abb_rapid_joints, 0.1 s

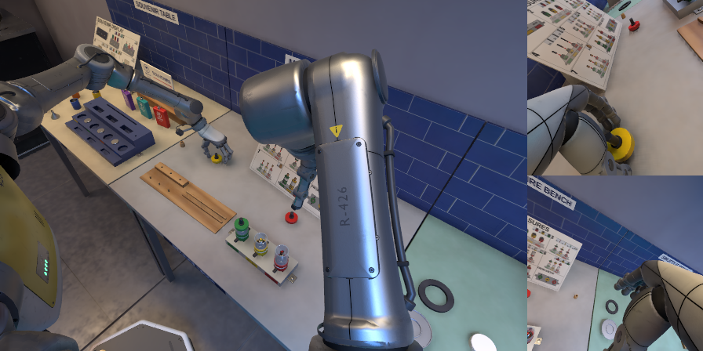R joints 76 63 -35 105 -110 100 -130, 600 -205 500, 0 0 -100, 100 0 0, 104, tips 9 -10 133, 25 112 135, 7 113 135, -11 113 131. L joints 57 67 -90 73 136 -25 -62, 638 457 20, 0 0 -100, -70 71 0, 60, tips 12 -13 134, 26 -89 135, 7 -89 135, -11 -43 71. Torso joints 870. Base. Camera 331 -461 892, 35 60 -72, 87 -50 1
T_ROB_R: MoveAbsJ [76.1,63.0,-35.0,105.2,-109.8,99.8,-129.6], vmax, fine, tool0;
T_ROB_R: g_MoveTo 103.7;
T_ROB_R: Set_thumb [8.8,-9.9,133.1];
T_ROB_R: Set_index [24.9,112.3,134.9];
T_ROB_R: Set_middle [6.5,112.7,135.3];
T_ROB_R: Set_ring [-11.4,113.1,131.3];
T_ROB_L: MoveAbsJ [57.2,66.9,-90.4,73.5,136.4,-25.5,-62.1], vmax, fine, tool0;
T_ROB_L: g_MoveTo 59.6;
T_ROB_L: Set_thumb [12.5,-13.1,133.7];
T_ROB_L: Set_index [25.6,-88.7,135.4];
T_ROB_L: Set_middle [6.7,-89.0,135.2];
T_ROB_L: Set_ring [-10.7,-43.4,71.3];
Set_torso [869.6];
Set_base [0.0,0.0,0.0];

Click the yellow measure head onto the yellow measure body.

T_ROB_L: g_MoveTo 50.8;
T_ROB_L: Set_thumb [13.5,-18.1,133.7];
T_ROB_L: Set_index [25.6,-83.8,135.4];
T_ROB_L: Set_middle [6.8,-84.0,135.2];
T_ROB_L: Set_ring [-10.7,-43.6,71.4];
